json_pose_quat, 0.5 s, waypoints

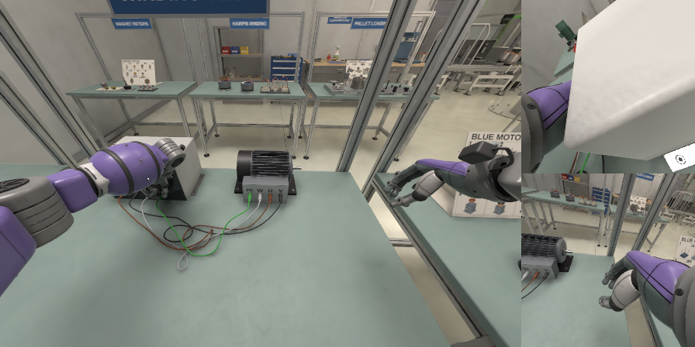R 434 -278 242, 13 35 -93, 94 -34 0, 23, tips 15 28 124, 24 66 125, 6 66 125, -10 40 66. L 585 396 58, 5 0 -100, 6 -100 0, 5, tips 14 -35 124, 25 -56 126, 6 -55 125, -10 -43 56. Base. Camera 152 4 523, 78 4 -63, 5 -100 0
{"right": {"position": [0.434, -0.278, 0.242], "rotation": [0.108, -0.805, -0.562, -0.156], "gripper": 0.023, "thumb": [0.015, 0.028, 0.124], "index": [0.024, 0.066, 0.125], "middle": [0.006, 0.066, 0.125], "ring": [-0.010, 0.040, 0.066]}, "left": {"position": [0.585, 0.396, 0.058], "rotation": [0.001, -0.999, -0.030, -0.025], "gripper": 0.005, "thumb": [0.014, -0.035, 0.124], "index": [0.025, -0.056, 0.126], "middle": [0.006, -0.055, 0.125], "ring": [-0.010, -0.043, 0.056]}, "base": [0.000, 0.000, 0.000]}

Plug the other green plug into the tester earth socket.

{"left": {"position": [0.582, 0.396, 0.061], "rotation": [0.000, -0.999, -0.029, -0.025], "gripper": 0.000, "thumb": [0.015, -0.038, 0.123], "index": [0.024, -0.058, 0.125], "middle": [0.006, -0.059, 0.124], "ring": [-0.010, -0.041, 0.062]}}
